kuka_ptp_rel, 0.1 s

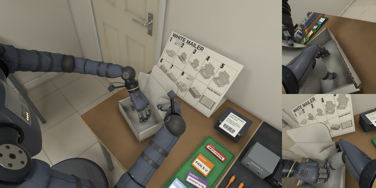R joints 29 22 -14 92 59 -70 46, 603 -117 937, -9 83 -56, 97 -6 -25, 21, tips 15 31 123, 21 66 125, 4 68 124, -12 65 122, -28 67 109. L joints 52 17 -64 75 79 -64 -48, 525 -31 819, 1 -2 -100, 3 100 -2, 70, tips 15 -3 124, 21 -87 126, 4 -88 125, -13 -90 122, -27 -91 108. Torso joints 704. Base. Camera 245 -478 1569, 37 55 -75, 84 -55 1

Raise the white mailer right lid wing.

R: GRIP(4.0)
L: GRIP(68.4)
